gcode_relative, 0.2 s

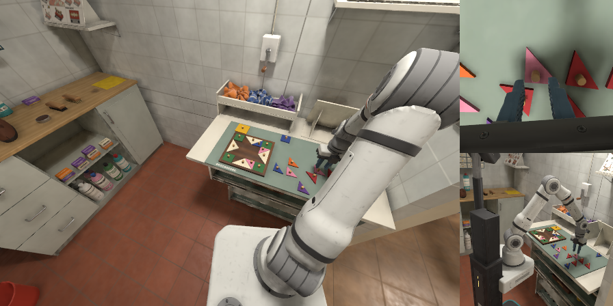R 461 -253 61, 0 0 -100, -14 -99 0, 29. Base. Camera 1 156 662, 64 5 -76, 8 -100 0

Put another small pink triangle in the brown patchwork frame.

G91 G1 X0.4 Y0.4 Z-3.6
